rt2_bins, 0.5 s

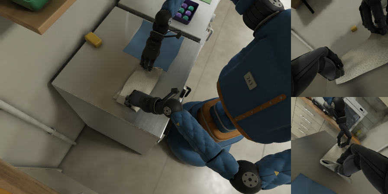R 465 -301 904, 13 14 -98, 67 72 19, 0, tips 17 35 124, 24 52 125, 6 50 125, -13 48 121. L 580 -160 882, 16 -20 -97, -71 66 -26, 6, tips 17 -35 124, 24 -58 125, 6 -58 125, -14 -58 121. Camera 694 107 1618, -21 -34 -92, -94 32 9

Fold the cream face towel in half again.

0 128 128 128 128 128 128 255 128 128 128 128 128 128 128 128 128 128 128 128 140 117 146 144 137 109 108 128 146 128 130 108 128 128 108 128 127 110 128
